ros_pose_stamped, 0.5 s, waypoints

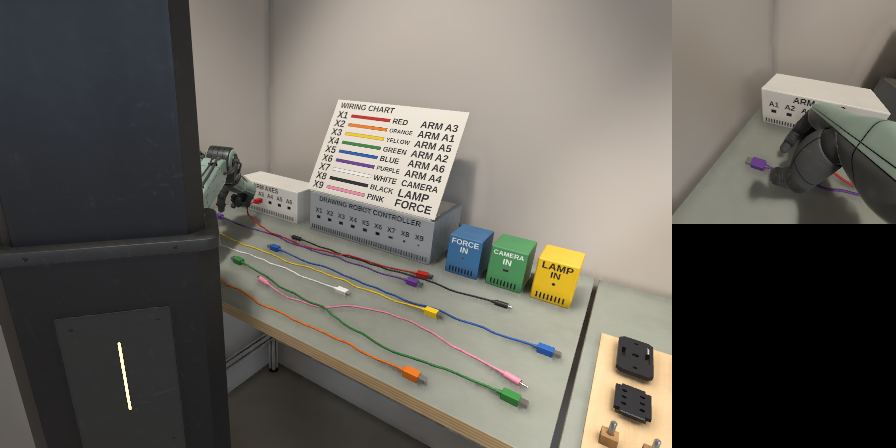R 635 -188 55, 40 29 -87, 59 -81 0, 16, tips 19 32 149, 20 81 150, 8 52 90, -14 48 79. Base. Camera -678 -115 493, 89 -30 -36, -30 -95 4
pose: {position: {x: 0.6353, y: -0.1881, z: 0.0546}, orientation: {x: -0.919, y: -0.298, z: -0.246, w: 0.080}}
gripper: {position: 0.0159}
thumb: {thumb_x: 0.0193, thumb_y: 0.0317, thumb_z: 0.1489}
index: {index_x: 0.0205, index_y: 0.0810, index_z: 0.1500}
middle: {middle_x: 0.0083, middle_y: 0.0524, middle_z: 0.0897}
ring: {ring_x: -0.0137, ring_y: 0.0482, ring_z: 0.0792}
base: {forward: 0.0000, left: 0.0000, turn_left: 0.000}

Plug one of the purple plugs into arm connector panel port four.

pose: {position: {x: 0.6358, y: -0.1884, z: 0.0493}, orientation: {x: -0.914, y: -0.309, z: -0.249, w: 0.082}}
gripper: {position: 0.0161}
thumb: {thumb_x: 0.0190, thumb_y: 0.0317, thumb_z: 0.1487}
index: {index_x: 0.0208, index_y: 0.0811, index_z: 0.1500}
middle: {middle_x: 0.0082, middle_y: 0.0525, middle_z: 0.0899}
ring: {ring_x: -0.0137, ring_y: 0.0482, ring_z: 0.0793}
